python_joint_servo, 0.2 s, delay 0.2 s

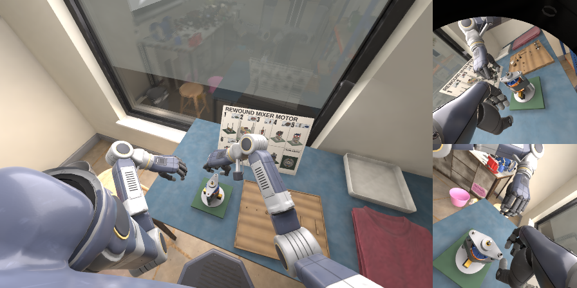R joints -25 35 -13 71 38 -84 -55, 424 141 159, 0 0 -100, -10 100 0, 11, tips 17 28 106, 18 65 108, 7 43 74, -10 40 66, -21 39 59. L joints 48 8 -2 99 52 -114 -89, 350 287 154, 10 -18 -98, -46 87 -21, 19, tips 15 -30 125, 21 -64 125, 4 -65 126, -12 -65 122, -28 -67 109. Torso joints 708. Base. Camera 105 28 764, 60 22 -77, 34 -94 0
right.servo_j([-0.438, 0.611, -0.225, 1.231, 0.671, -1.465, -0.967])
right.gripper.move(0.011)
right.move_thumb(0.017, 0.028, 0.106)
right.move_index(0.018, 0.065, 0.108)
right.move_middle(0.007, 0.043, 0.074)
right.move_ring(-0.010, 0.040, 0.066)
right.move_little(-0.021, 0.039, 0.059)
left.servo_j([0.839, 0.132, -0.035, 1.732, 0.911, -1.994, -1.552])
left.gripper.move(0.019)
left.move_thumb(0.015, -0.030, 0.125)
left.move_index(0.021, -0.064, 0.125)
left.move_middle(0.004, -0.065, 0.126)
left.move_ring(-0.012, -0.065, 0.122)
left.move_little(-0.028, -0.067, 0.109)
torso.move(0.708)
base.move(0.000, 0.000, 0.000)

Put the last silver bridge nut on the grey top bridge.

right.servo_j([-0.325, 0.381, -0.189, 1.559, 0.582, -1.520, -0.856])
right.move_index(0.018, 0.066, 0.108)
right.move_middle(0.007, 0.043, 0.073)
left.move_middle(0.004, -0.064, 0.126)
left.move_ring(-0.012, -0.066, 0.122)
left.move_little(-0.027, -0.067, 0.109)
